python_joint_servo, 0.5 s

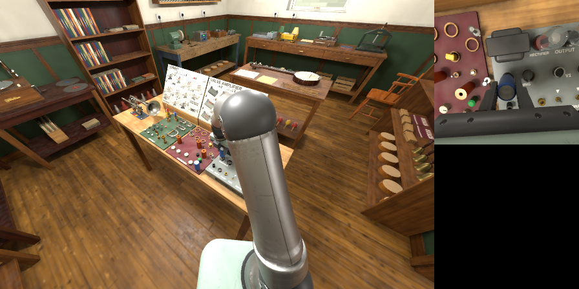R joints -35 31 -18 104 4 42 53, 541 170 127, 12 -8 -99, -58 -82 -1, 30. Torso joints 506. Head 5 46. Camera 13 157 718, 70 6 -72, 8 -100 0
arm.servo_j([-0.617, 0.538, -0.313, 1.807, 0.068, 0.731, 0.918])
arm.gripper.move(0.030)
torso.move(0.506)
head.move(0.079, 0.799)

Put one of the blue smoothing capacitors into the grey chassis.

arm.servo_j([-0.617, 0.541, -0.315, 1.816, 0.071, 0.719, 0.922])
arm.gripper.move(0.022)
head.move(0.077, 0.799)
